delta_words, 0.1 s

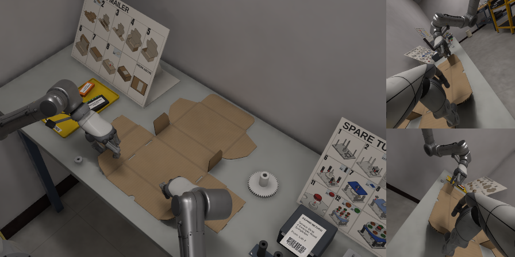R -59 1143 676, -13 98 16, -62 -20 76, 28, tips 15 20 122, 17 81 123, 7 47 81, -11 43 71. L -270 1142 857, 17 98 -10, -84 20 50, 27, tips 15 -21 122, 17 -81 123, 7 -47 80, -11 -43 71. Base. Camera 1202, 0 76 65, 100 0 0

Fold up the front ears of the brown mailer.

R left 3 up 4 away 1 tipaway 0 close 11t502511498i500499500m500500500r500500500 L right 1 up 4 near 2 tipaway 0 close 9t501491499i500501500m500500500r500500500 B500500500
